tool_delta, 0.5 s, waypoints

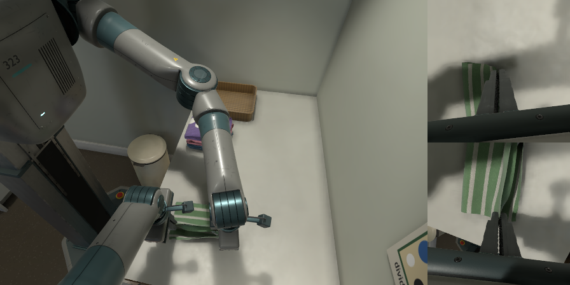R -134 723 317, 8 97 24, -9 24 -97, 4. L 35 725 296, 3 98 22, 1 22 -98, 4. Base. Camera 772, -1 74 67, 100 1 0

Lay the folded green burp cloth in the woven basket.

R502474480500499502497 L503476478497499502497 B500500499
